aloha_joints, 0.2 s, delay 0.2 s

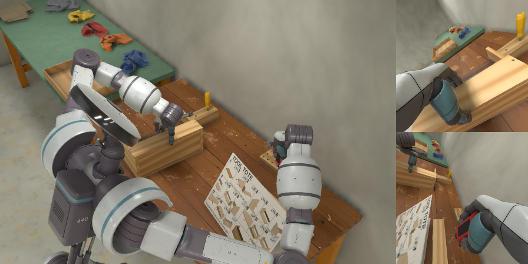R joints 85 51 -41 106 82 -82 -5, 717 -219 359, 0 0 -100, 64 77 0, 33, tips 4 30 150, 32 79 153, 8 89 155. L joints 131 59 -126 126 66 -100 151, 565 364 169, 0 0 -100, -11 -99 0, 78, tips 21 -11 153, 30 -109 154, 6 -109 154. Torso joints 465. Base. Camera -249 -894 1500, 47 58 -66, 77 -64 -1
[2.287, 1.031, -2.200, 2.197, 1.146, -1.738, 2.635, 0.65, 0.021, -0.011, 0.153, 0.030, -0.109, 0.154, 0.006, -0.109, 0.154, 1.492, 0.889, -0.716, 1.855, 1.426, -1.432, -0.086, 0.28, 0.004, 0.030, 0.150, 0.032, 0.079, 0.153, 0.008, 0.089, 0.155, 0.465, 0.000, 0.000, 0.000]

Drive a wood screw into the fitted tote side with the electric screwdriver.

[2.276, 1.024, -2.219, 2.188, 1.136, -1.718, 2.644, 0.53, 0.026, -0.064, 0.140, 0.029, -0.073, 0.150, 0.006, -0.091, 0.151, 1.497, 0.886, -0.717, 1.853, 1.423, -1.435, -0.084, 0.15, 0.019, 0.075, 0.134, 0.030, 0.056, 0.144, 0.007, 0.068, 0.147, 0.464, 0.000, 0.000, 0.000]
